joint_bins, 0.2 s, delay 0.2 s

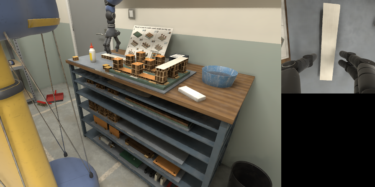R joints 88 30 -112 97 -68 -4 -2, 749 -141 970, -1 0 -100, -93 37 1, 67, tips 0 -45 176, 15 44 178, -15 44 178. Torso joints 919. Base. Camera -487 -734 1267, 85 24 -46, 28 -96 1

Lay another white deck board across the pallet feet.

128 128 128 128 128 128 128 114 128 128 128 128 128 128 128 128 128 128 128 128 128
